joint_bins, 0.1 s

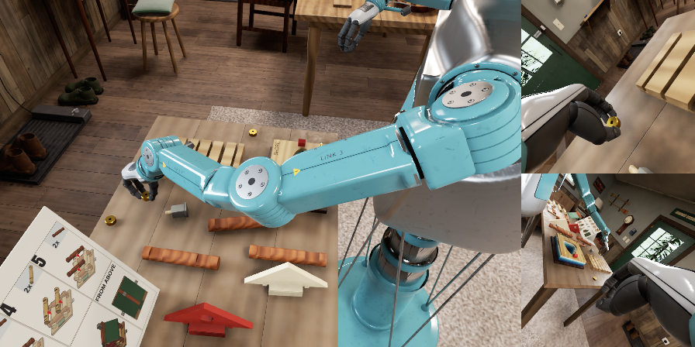R joints -33 64 39 103 123 -70 -73, 340 -413 203, 16 30 -94, 47 81 34, 12, tips 16 33 125, 21 60 126, 4 60 125. L joints 62 23 -64 47 41 -44 31, 665 248 41, 0 0 -100, -100 -1 0, 16, tips 15 -31 124, 24 -63 126, 7 -61 125. Torso joints 360. Base. Camera 154 683 748, 28 -64 -72, -91 -41 1

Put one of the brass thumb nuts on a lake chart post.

128 128 127 128 128 128 127 30 128 128 128 128 128 128 128 128 128 128 139 128 156 125 113 140 4 128 128 128 128 128 128 128 128 128 129 128 128 128
